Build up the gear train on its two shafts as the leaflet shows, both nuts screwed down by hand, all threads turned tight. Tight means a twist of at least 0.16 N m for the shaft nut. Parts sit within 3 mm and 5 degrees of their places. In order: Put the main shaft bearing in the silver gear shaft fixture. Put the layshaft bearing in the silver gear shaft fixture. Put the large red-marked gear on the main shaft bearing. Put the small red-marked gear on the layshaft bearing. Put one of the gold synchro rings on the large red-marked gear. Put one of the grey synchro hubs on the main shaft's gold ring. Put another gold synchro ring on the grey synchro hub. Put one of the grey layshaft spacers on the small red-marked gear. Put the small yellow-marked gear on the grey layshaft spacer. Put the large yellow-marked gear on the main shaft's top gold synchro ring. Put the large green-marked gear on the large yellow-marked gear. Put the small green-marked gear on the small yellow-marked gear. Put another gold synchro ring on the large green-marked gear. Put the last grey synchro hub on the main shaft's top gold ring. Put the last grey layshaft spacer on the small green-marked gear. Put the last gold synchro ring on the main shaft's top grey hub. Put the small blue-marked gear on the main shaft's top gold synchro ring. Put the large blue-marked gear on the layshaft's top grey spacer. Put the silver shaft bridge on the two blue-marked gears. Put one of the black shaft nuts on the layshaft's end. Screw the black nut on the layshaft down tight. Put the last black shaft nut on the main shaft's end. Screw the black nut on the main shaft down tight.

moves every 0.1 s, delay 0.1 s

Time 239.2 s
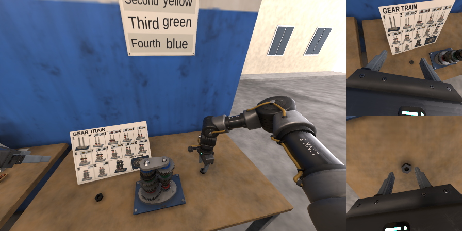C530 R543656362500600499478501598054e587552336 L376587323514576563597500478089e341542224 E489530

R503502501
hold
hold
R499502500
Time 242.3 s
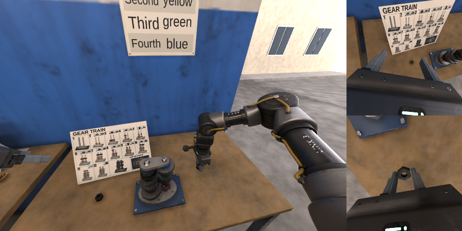C530 R534643354500600500480500598036e585545336 L376587323514577563597500478089e341542224 E489530

R479451481
R478452481e485465493
R474455482e480465492
R468457484e472460489
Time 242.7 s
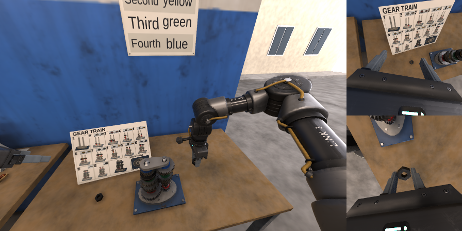C530 R525623345500600500480500598036e581531333 L376587323514577563597500478089e341542224 E489530

R462461486e465463489
R458465488500501500500
R456471488
R458476489
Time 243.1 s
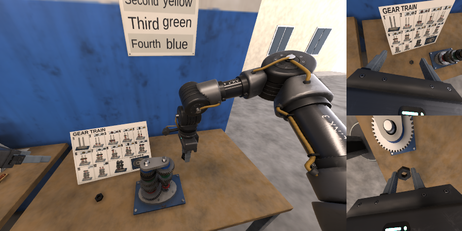C530 R510607339500600500480500598036e568517330 L376587323514577563597500478089e341542224 E489530

R466483492
R475489495
R486495497
R495498499
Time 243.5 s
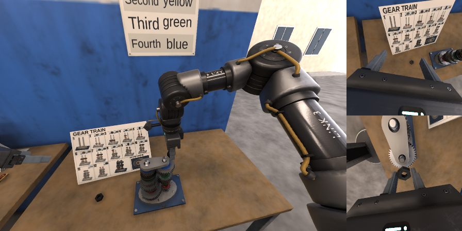C530 R496599336500600500481500598036e555513327 L376587323514577563597500478089e341542224 E489530

hold
hold
hold
R499500500
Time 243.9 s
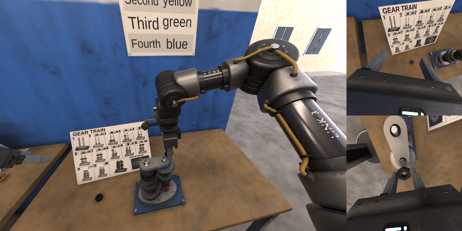C530 R494598335500600500481500598036e554513327 L376587323514577563597500478089e341542224 E489530

R497501500
R495502499
R495502499
R494501499
